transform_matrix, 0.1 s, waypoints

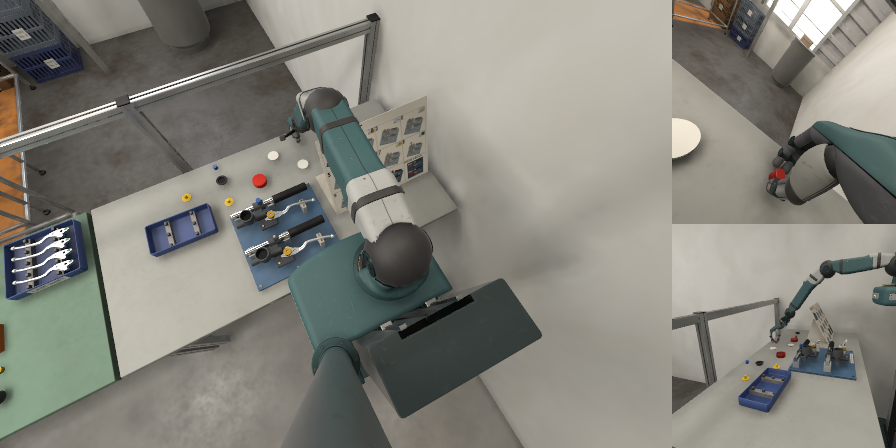R 757 -24 20, 0 0 -100, 100 -6 0, 16, tips 15 32 125, 24 62 126, 7 63 126. Base. Head -25 68. Camera -8 149 934, 34 -16 -93, -42 -91 0
matrix: 0.058 0.998 0.000 0.757 0.998 -0.058 0.001 -0.024 0.001 0.000 -1.000 0.020; gripper: 0.016; thumb: 0.015 0.032 0.125; index: 0.024 0.062 0.126; middle: 0.007 0.063 0.126
base: 0.000 0.000 0.000
head: -0.437 1.188

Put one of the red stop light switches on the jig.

matrix: 0.068 0.998 -0.005 0.756 0.998 -0.068 -0.001 -0.024 -0.002 -0.005 -1.000 0.020; gripper: 0.000; thumb: 0.015 0.038 0.125; index: 0.024 0.053 0.126; middle: 0.007 0.055 0.126
head: -0.434 1.183
